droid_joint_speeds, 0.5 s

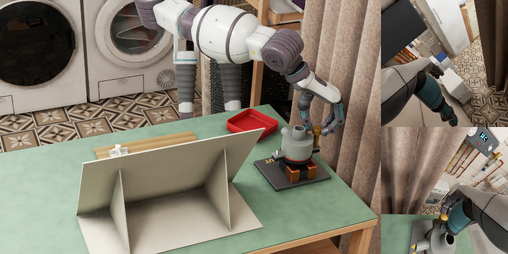R joints 93 9 -75 56 91 -61 -36, 851 154 142, 0 -1 -100, 24 97 -1, 21, tips 23 38 153, 34 79 155, 9 79 155. L joints 34 46 37 87 49 -95 -27, 572 775 200, 0 0 -100, -100 0 0, 119, tips 21 13 152, 30 -130 154, 6 -130 154. Torso joints 515. Camera 2231 -368 1035, -84 11 -53, 12 99 2

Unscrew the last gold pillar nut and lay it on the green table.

[-0.02, 0.10, -0.10, 0.48, -1.09, 0.00, 1.98, 0.79, -0.001, -0.006, 0.000, 0.001, 0.005, -0.001, 0.000, 0.007, -0.001, 0.00, 0.00, 0.00, 0.01, 0.00, 0.00, 0.00, 0.00, 0.000, 0.000, 0.000, 0.000, 0.000, 0.000, 0.000, 0.000, 0.000, -0.001]
